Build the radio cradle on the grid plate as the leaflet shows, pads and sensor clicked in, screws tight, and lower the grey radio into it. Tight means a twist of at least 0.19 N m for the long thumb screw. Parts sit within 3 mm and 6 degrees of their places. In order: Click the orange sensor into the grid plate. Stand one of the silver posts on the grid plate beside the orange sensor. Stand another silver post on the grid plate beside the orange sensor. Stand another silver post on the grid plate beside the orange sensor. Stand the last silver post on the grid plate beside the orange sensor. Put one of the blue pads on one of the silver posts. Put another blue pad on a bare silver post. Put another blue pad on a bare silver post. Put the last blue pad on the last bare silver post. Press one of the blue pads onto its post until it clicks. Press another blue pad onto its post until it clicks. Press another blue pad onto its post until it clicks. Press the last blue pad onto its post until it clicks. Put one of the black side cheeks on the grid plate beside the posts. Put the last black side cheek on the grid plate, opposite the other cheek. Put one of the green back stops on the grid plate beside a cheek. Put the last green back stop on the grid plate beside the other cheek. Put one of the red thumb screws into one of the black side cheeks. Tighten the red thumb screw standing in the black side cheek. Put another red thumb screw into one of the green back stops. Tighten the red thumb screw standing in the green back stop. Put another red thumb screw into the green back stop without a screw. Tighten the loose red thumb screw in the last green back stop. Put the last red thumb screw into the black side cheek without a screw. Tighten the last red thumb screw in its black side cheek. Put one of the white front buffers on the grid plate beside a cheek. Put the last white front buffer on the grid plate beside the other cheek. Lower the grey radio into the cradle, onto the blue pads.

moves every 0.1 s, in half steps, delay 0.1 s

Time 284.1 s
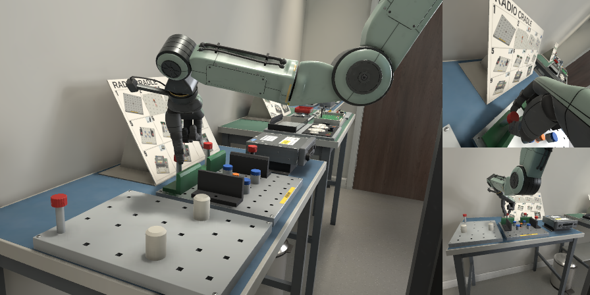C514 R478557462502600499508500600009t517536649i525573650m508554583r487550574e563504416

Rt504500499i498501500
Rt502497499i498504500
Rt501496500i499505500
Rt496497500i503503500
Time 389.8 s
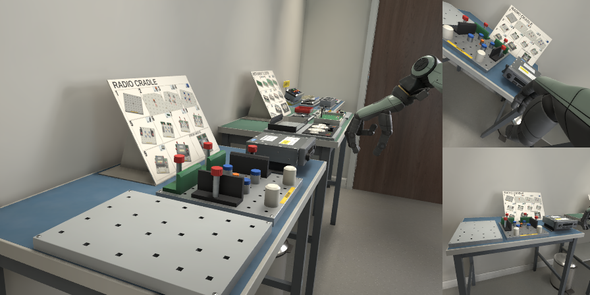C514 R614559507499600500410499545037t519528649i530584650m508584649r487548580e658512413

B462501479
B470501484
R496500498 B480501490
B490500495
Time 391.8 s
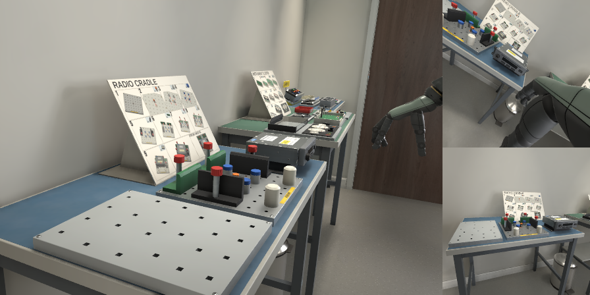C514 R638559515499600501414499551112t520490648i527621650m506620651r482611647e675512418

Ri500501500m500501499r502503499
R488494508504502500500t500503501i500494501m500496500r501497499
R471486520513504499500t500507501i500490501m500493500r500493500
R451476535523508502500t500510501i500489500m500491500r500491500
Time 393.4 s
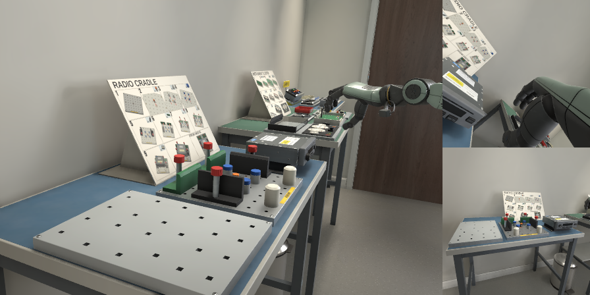C514 R597540540473574562441436550062t520517649i527596650m506599650r484599646e683512423

R467498496522494525500
R471498491521490527500
R475500488519488526500
R477504483517484525500
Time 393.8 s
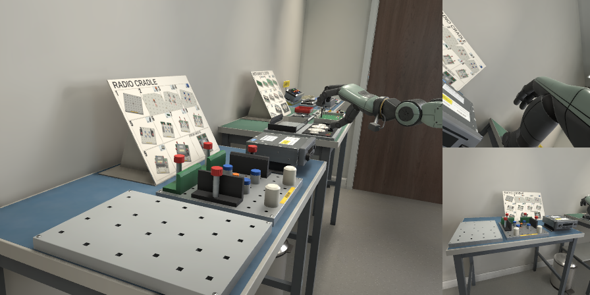C514 R588538540455553572455417533066t520514649i527599650m506599650r484599646e682512426

R483508479515482524500
R487510475513478524500
R492512470512476523500
R498514466508474521500
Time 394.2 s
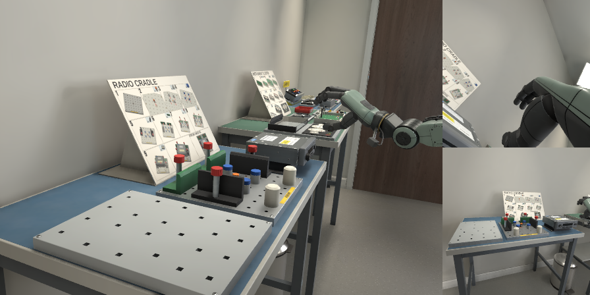C514 R584539536439536570467408519066t520514649i527599650m506599650r484599646e679513429

R499516462506472520500
R504518458504470520500
R508522453502466519500
R510520458500468515500
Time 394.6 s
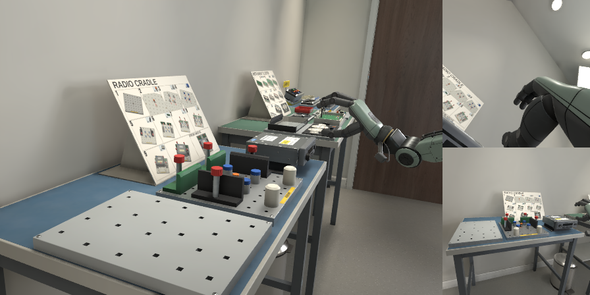C514 R584542526421522557479403508066t520514649i527599650m506599650r484599646e676513433

R509516467497476512500
R505510480497484507500
hold
hold
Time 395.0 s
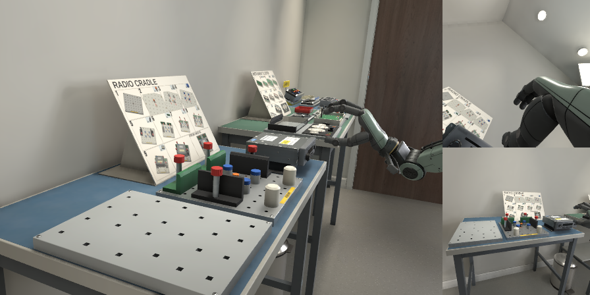C514 R585545518410514541487401506066t520514649i527599650m506599650r484599646e673513438

hold
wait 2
R501500498
R501510498e501510498
R500526500e500526500
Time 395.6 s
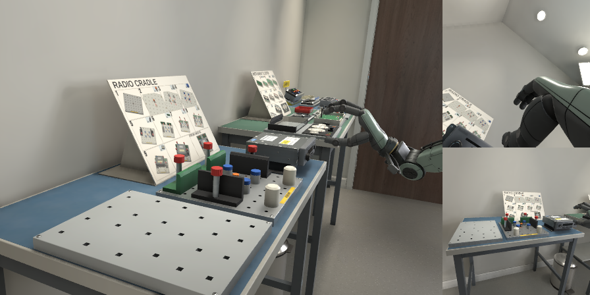C514 R585545518410514540487401506066t520514649i527599650m506599650r484599646e673513438

R499540502e499538502
R500550500e498542505
R500550500e497542507
R500546500e498540504
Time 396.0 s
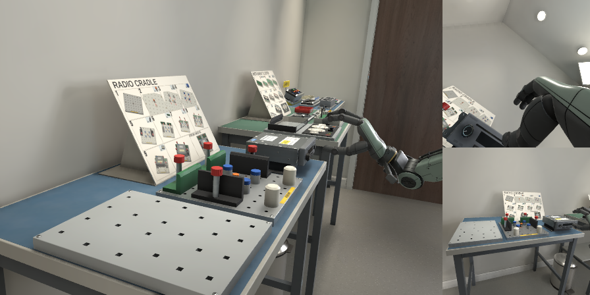C514 R585555518410514540487401506066t520514649i527599650m506599650r484599646e672523439

R500540500e500540500
R500538500e501540498
R500536500e502540496
R500530500e504540491
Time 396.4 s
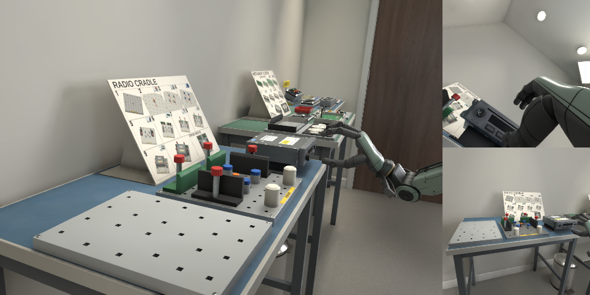C514 R585563518410514540487401506066t520514649i527599650m506599650r484599646e672529440

R500516500e505528489
hold
hold
hold
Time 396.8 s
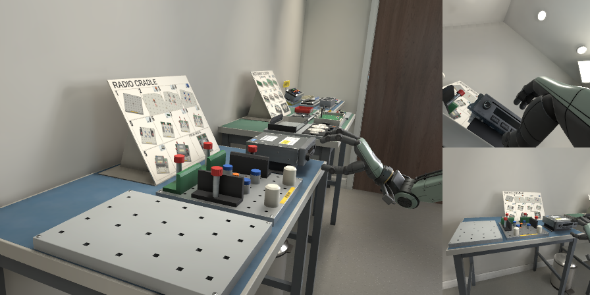C514 R585567518410514540487401506066t520514649i527599650m506599650r484599646e673535438

R500500500
hold
R483500508
R460500519
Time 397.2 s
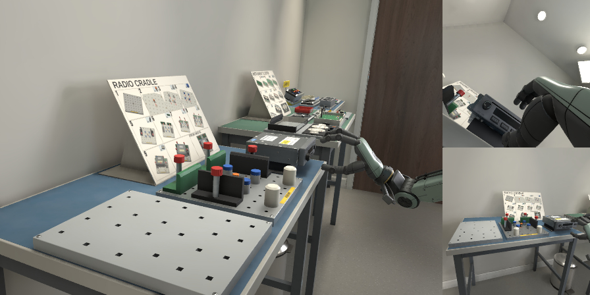C514 R585567518410514540487401506066t520514649i527599650m506599650r484599646e673535438

R445500525
R438500529
R445500525
R459500519t500502500i500499500m500499500r500499500
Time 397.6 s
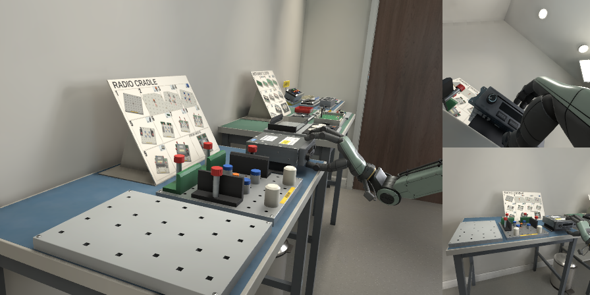C514 R573567524410514540488401506066t520514649i527599650m506599650r484599646e667535447

R476500509t500505500i500495500m500495500r500495500
Rt500505500
R500500500t500505500i500495500m500495500r500495500
Rt500504500i500495500m500495500r500495500
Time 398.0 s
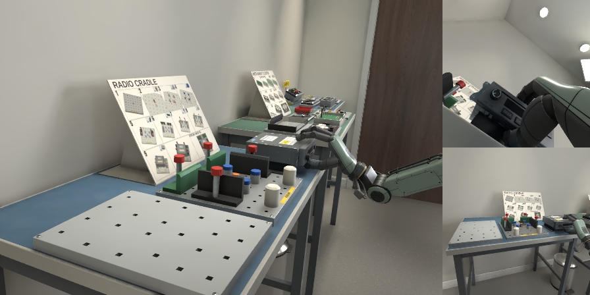C514 R568567525410514540487401506056t520519649i527594650m506594650r484594646e663534452

Rt500504500i500495500m500495500r500495500
Rt500504500i500495500m500495500r500495500
Rt500499500i500495500m500495500r500495500
Ri500499500m500499500r500495500
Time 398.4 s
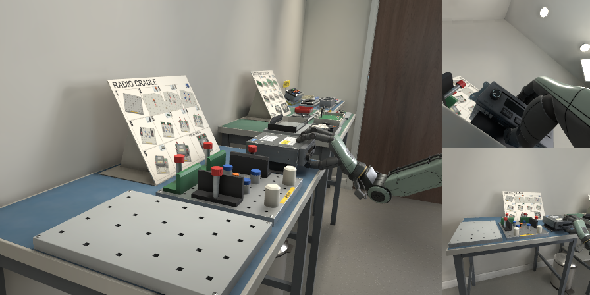C514 R568567525410514540487401506049t520521649i527589650m506589650r484589646e663534452

R500500500t500511499i500496499m500498499r500496500
Rt501525495i500489498m500495498r500497499
Rt503536491i500482496m500490497r500495499
hold
Rt503535490i499481495m500488497r500494499
